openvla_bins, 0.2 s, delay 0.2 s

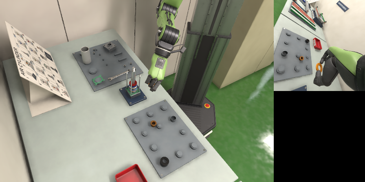R 62 -23 939, -34 60 73, -14 73 -67, 15, tips 17 25 107, 17 67 108, 6 44 67, -10 42 60. Base. Camera 881, 3 -64 -77

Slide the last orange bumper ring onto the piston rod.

112 109 132 128 135 142 33 128 128 128 128 128 128 128 128 128 128 128 128 128 128 128
